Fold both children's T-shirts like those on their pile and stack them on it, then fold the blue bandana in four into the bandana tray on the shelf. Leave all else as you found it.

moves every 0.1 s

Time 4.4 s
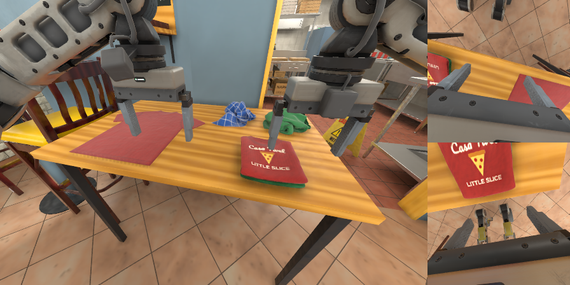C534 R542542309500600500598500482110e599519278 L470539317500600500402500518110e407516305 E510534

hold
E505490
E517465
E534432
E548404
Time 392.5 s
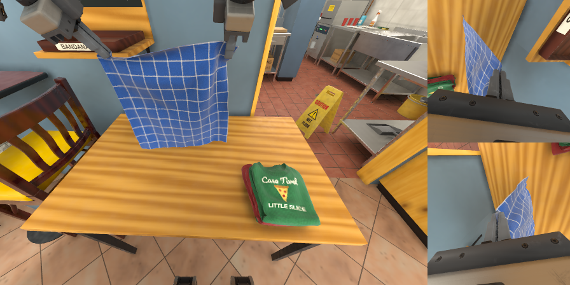C545 R507525359494586550499550414002e572494297 L428524359525583550493450587002e383517279 E500545

hold
hold
hold
R500506500 L501506500
R501512500500500499500 L501513499
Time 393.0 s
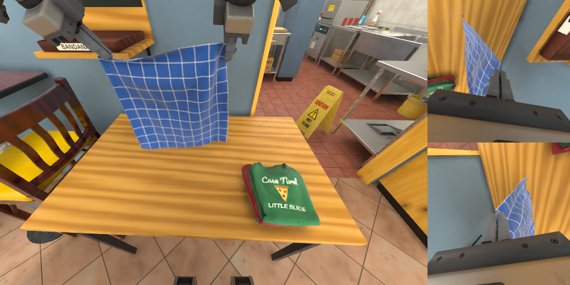C545 R507527359494586550499550414002e572494297 L429526359525583550493450587002e383517279 E500545

R502516500 L501517499
R502517500 L502517499
R502518500 L501517499
R501518499 L501517499
R501518498500500499500 L500518499
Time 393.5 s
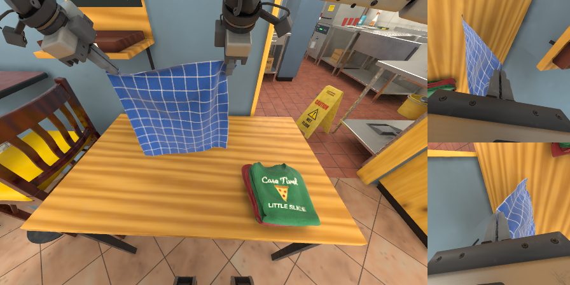C545 R508536358495586550499550414002e574498298 L429535358525583550493450587002e381521277 E500545

R502517498 L501517499
R503515498 L501515499
R503513497 L502513498
R502511494499500499500 L502512494499500500500
R502510490 L501510490
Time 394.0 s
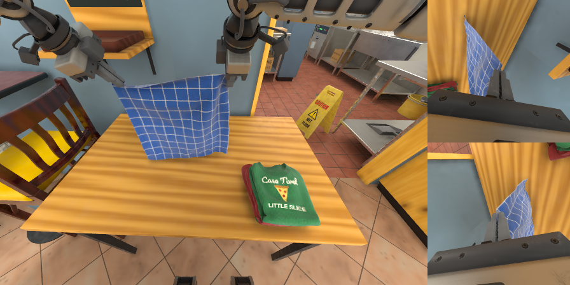C545 R509544356496587550500550413002e576501298 L430543356525584549493451587002e379524274 E500545

R503509485499500500500 L501508484499500500500
R504508480498500500500 L502507479499500500500
R503507475 L503506474
R502507473499500500500e510495493 L502507472498500500500
R502507472498500500500 L501508472
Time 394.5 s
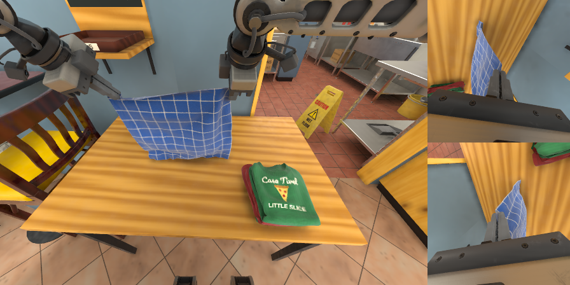C545 R511548344496587548499548412002e581500296 L431547344524585547493453588002e375526267 E500545

R502508473 L501509473498500500500
R501510475497500500500 L501510474497501500500
R500511475496500500500 L500512474496501500500
R500512474496499500500 L500513474496500500500
R500513474497499500500 L500514475496500500500
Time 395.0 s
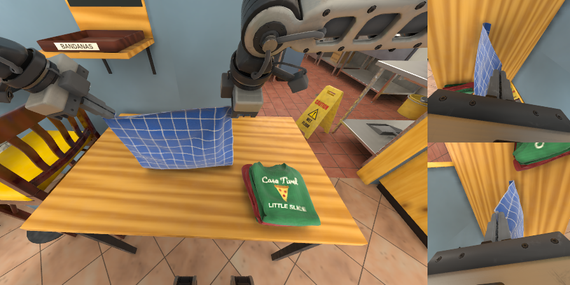C545 R511553330496590543500543410002e585500295 L431553329525587543494457590002e371527257 E500545

R500514475496500500500 L499514475497501500500
R500515475496500500500 L499515475497501500500
R500516475496500500500 L500515475496500500500
R500516475496500500500 L501515475495500500500
R500516475495500500500 L500516476495501500500
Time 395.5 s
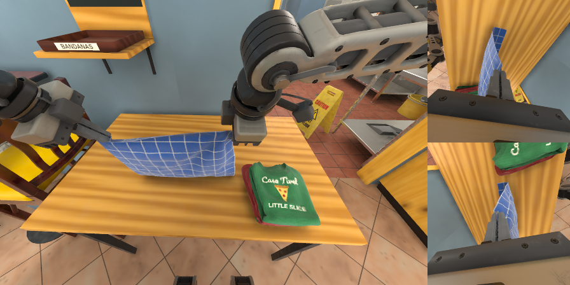C545 R511562316496593537500537407002e585502295 L431561316525590537495464593002e368528247 E500545

R499516475494500500500 L499516476494501500500
R499516476493500500500e497501502 L499517477493501500500
R500517477493500500500e497502502 L500517478493501500500
R500518477493499499500e498508505 L500517478493501500500
R500518478493499500500e497510505 L501517479493501500500
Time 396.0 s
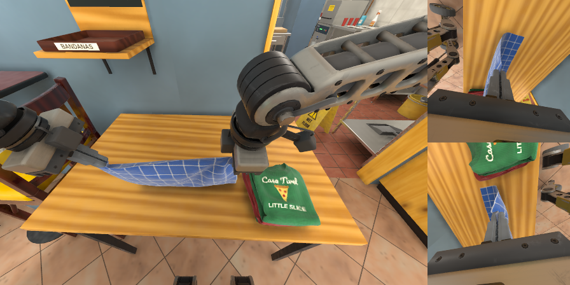C545 R511571303496597526501526403002e584505297 L431570303526593525496475597002e367528239 E500545

R500516480493500500500 L501517480494501500500
R501516481493500500500 L501516481494501500500
R501516482493500500500 L501516482493501500500
R500515483493500500500 L501515483492501500500
R500514483492500500500 L500514483492501500500
